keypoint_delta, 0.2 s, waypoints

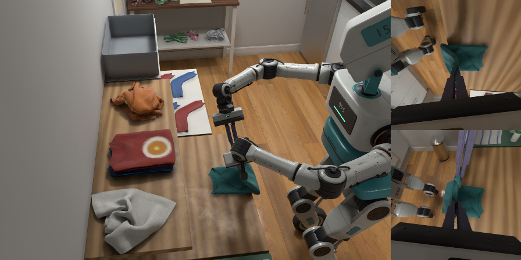R 175 1088 1125, 24 86 -44, -97 21 -13, 7. L 190 1085 1015, 12 86 50, -97 21 -13, 4. Base. Camera 2006, 0 66 75, 100 0 0

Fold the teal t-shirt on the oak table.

R486518499501500499492500497 L486519499498501500490503500 B501500500
